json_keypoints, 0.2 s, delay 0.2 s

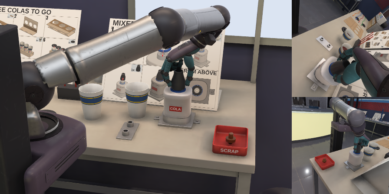R 581 -196 138, 0 0 -100, -32 95 0, 40, tips 15 19 125, 24 74 126, 7 74 126, -10 40 66, -21 39 59. Base. Camera -789 -616 724, 85 33 -41, 36 -93 0
{"arm": {"points": [580.3, -196.1, 258.0, 590.6, -224.1, 138.0, 571.2, -167.2, 138.1], "thumb": [15.1, 18.6, 124.9], "index": [24.1, 74.0, 125.9], "middle": [6.6, 73.6, 126.1], "ring": [-9.7, 40.2, 65.9], "little": [-21.0, 38.9, 59.4]}, "base": [0.0, 0.0, 0.000]}

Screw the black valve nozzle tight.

{"arm": {"points": [580.7, -196.5, 256.9, 575.4, -217.1, 136.9, 586.4, -175.7, 136.9], "thumb": [16.5, 41.4, 120.0], "index": [22.6, 62.5, 123.3], "middle": [6.4, 62.7, 122.7], "ring": [-9.7, 40.1, 61.1], "little": [-20.1, 38.9, 55.9]}, "base": [0.2, 0.0, 0.000]}
